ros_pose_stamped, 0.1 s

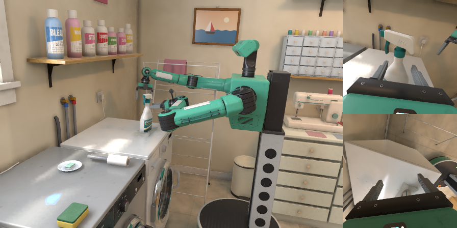R 791 -231 178, 3 17 -99, -88 -46 -11, 99. L 645 0 191, 98 7 -17, 7 -100 -2, 66. Camera 148 1584 603, 22 -94 -27, -97 -24 4
right_pose: {position: {x: 0.7909, y: -0.2311, z: 0.1780}, orientation: {x: -0.855, y: 0.511, z: 0.030, w: 0.080}}
right_gripper: {position: 0.0989}
left_pose: {position: {x: 0.6451, y: 0.0004, z: 0.1910}, orientation: {x: -0.766, y: -0.020, z: -0.642, w: 0.028}}
left_gripper: {position: 0.0658}

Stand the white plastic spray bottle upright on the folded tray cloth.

right_pose: {position: {x: 0.7911, y: -0.2312, z: 0.1780}, orientation: {x: -0.855, y: 0.512, z: 0.029, w: 0.080}}
left_pose: {position: {x: 0.6040, y: 0.0145, z: 0.1994}, orientation: {x: -0.766, y: -0.021, z: -0.642, w: 0.030}}
left_gripper: {position: 0.0697}
